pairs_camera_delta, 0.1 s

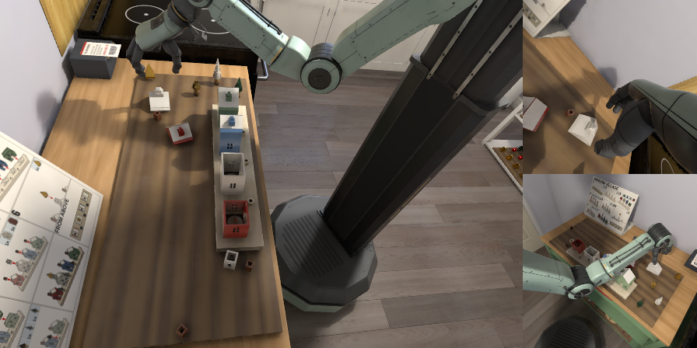R -295 -302 875, -18 44 88, -97 9 -24, 74, tips 19 10 149, 31 102 150, 9 103 150, -13 48 79. Base. Camera 695, 15 -61 -78

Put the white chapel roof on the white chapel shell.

position x=-17 y=+22 z=+33 rotation rx=+0.4 ry=-1.0 rz=+0.2 thumb thumb_x=+0 thumb_y=+0 thumb_z=+0 index index_x=+0 index_y=+0 index_z=+0 middle middle_x=+0 middle_y=+0 middle_z=+0 ring ring_x=+0 ring_y=+0 ring_z=+0
